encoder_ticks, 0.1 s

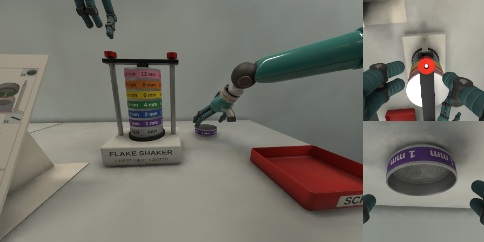R joints 82 75 -67 101 52 -48 -35, 657 -285 66, 67 8 -74, -11 99 1, 112, tips 0 -66 145, 12 63 147, -12 64 147. L joints 137 33 -82 39 110 -109 -161, 597 70 359, 0 -2 -100, 95 -33 1, 44, tips 0 31 146, 12 -30 146, -12 -30 146. Torso joints 419. Base. Head -16 14. Camera 191 -26 200, 93 -27 -25, -28 -96 0
2976,2901,1281,3195,2640,1498,1649,112,0,-66,145,12,63,147,-12,64,147,3607,2429,1120,2486,3296,806,216,44,0,31,146,12,-30,146,-12,-30,146,419,0,0,2048,1866,2212

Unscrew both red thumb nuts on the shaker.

2977,2906,1282,3199,2643,1496,1647,112,0,-65,145,12,64,147,-12,64,147,3607,2429,1120,2487,3296,806,216,45,0,31,146,12,-30,147,-12,-30,147,419,0,0,2048,1868,2212
